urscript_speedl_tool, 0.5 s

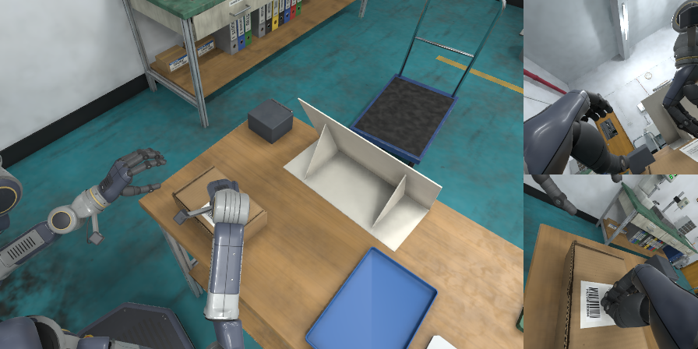R -115 765 479, -3 100 8, -28 -9 96, 0, tips 15 47 122, 22 51 126, 5 49 125, -12 51 122, -28 53 110. L -268 677 529, 78 37 50, -31 93 -20, 73, tips 15 -3 124, 21 -91 125, 3 -91 125, -12 -92 122, -28 -92 108. Base. Camera 1708, 0 79 61, 100 0 0

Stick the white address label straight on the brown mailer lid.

speedl(in_tool([0.021, -0.047, 0.017, 0.00, 0.00, 0.00]), a=5) # right
rq_move(255) # right
set_thumb([0.000, 0.000, 0.000]) # right
set_index([0.000, 0.000, 0.000]) # right
set_middle([0.000, 0.000, 0.000]) # right
set_ring([0.000, 0.000, 0.000]) # right
set_little([0.000, 0.000, 0.000]) # right
speedl(in_tool([0.001, 0.000, -0.001, 0.00, 0.00, 0.00]), a=5) # left
rq_move(61) # left
set_thumb([0.000, 0.000, 0.000]) # left
set_index([0.000, 0.000, 0.000]) # left
set_middle([0.000, 0.000, 0.000]) # left
set_ring([0.000, 0.000, 0.000]) # left
set_little([0.000, 0.000, 0.000]) # left
set_base([0.000, 0.000, 0.000])
